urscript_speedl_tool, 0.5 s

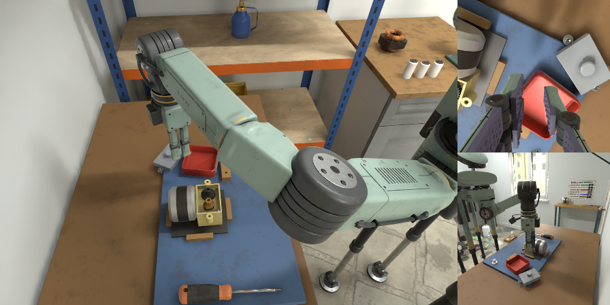R -122 503 490, -1 100 0, -50 0 87, 20. Camera 632, 0 73 69, 100 0 0

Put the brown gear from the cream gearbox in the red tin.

speedl(in_tool([0.002, -0.187, -0.023, 0.00, 0.00, -1.73]), a=5)
rq_move(212)
